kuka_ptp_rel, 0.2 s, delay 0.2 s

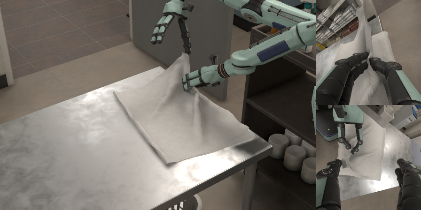R joints 16 71 -58 14 17 145 -133, 734 -367 199, -2 66 -75, 62 60 51, 152, tips 0 -87 179, 15 91 178, -15 91 178. L joints -78 90 -52 85 -32 -9 144, 661 -307 49, 74 -27 -61, -62 -62 -48, 0, tips 0 6 177, 15 -6 179, -15 -5 179. Torso joints 584. Camera 483 1478 1191, 14 -81 -57, -99 -17 0

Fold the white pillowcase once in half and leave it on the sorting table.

R: PTP_REL {A1 0.44, A2 0.19, A3 -1.19, A4 -0.62, A5 0.75, A6 0.74, A7 -0.50}
L: PTP_REL {A1 -0.01, A2 0.35, A3 -0.06, A4 -0.18, A5 0.19, A6 -0.04, A7 0.09}
SET_torso({t1 2.3})
